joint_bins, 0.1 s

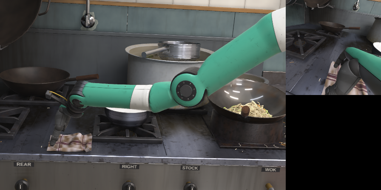R joints -18 42 41 -35 -51 85, 886 179 844, 30 22 -93, 69 -72 5, 48, tips 21 11 154, 21 105 155, 8 54 93. Camera -270 1067 1442, 62 -73 -29, -75 -66 6

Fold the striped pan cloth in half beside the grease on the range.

131 122 136 134 134 128 106 128 128 128 128 128 128 128 128 128
